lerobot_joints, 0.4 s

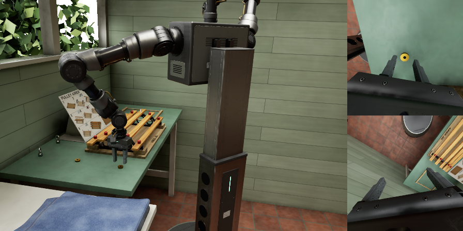R joints -21 146 38 117 -63 45 159, 429 -317 562, 0 0 -100, 0 100 0, 110. L joints 44 73 -124 122 -15 -42 55, 147 424 26, 0 0 -100, 82 58 0, 44. Torso joints 935. Base. Camera -1010 917 642, 79 -54 -30, -56 -83 3
{"right_j1.pos": -21.4, "right_j2.pos": 146.4, "right_j3.pos": 38.0, "right_j4.pos": 117.0, "right_j5.pos": -62.6, "right_j6.pos": 44.8, "right_j7.pos": 158.5, "right_grip.pos": 100, "left_j1.pos": 44.3, "left_j2.pos": 73.4, "left_j3.pos": -124.0, "left_j4.pos": 121.5, "left_j5.pos": -15.4, "left_j6.pos": -42.4, "left_j7.pos": 55.2, "left_grip.pos": 40, "t1.pos": 934.6, "forward.pos": 0.0, "left.pos": 0.0, "turn_left.pos": 0.0}

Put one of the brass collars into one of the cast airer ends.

{"right_j1.pos": -21.3, "right_j2.pos": 146.4, "right_j3.pos": 37.9, "right_j4.pos": 117.0, "right_j5.pos": -62.6, "right_j6.pos": 44.8, "right_j7.pos": 158.5, "right_grip.pos": 100, "left_j1.pos": 44.1, "left_j2.pos": 73.3, "left_j3.pos": -124.0, "left_j4.pos": 121.3, "left_j5.pos": -15.1, "left_j6.pos": -42.3, "left_j7.pos": 55.1, "left_grip.pos": 40, "t1.pos": 934.6, "forward.pos": 0.0, "left.pos": 0.0, "turn_left.pos": 0.0}
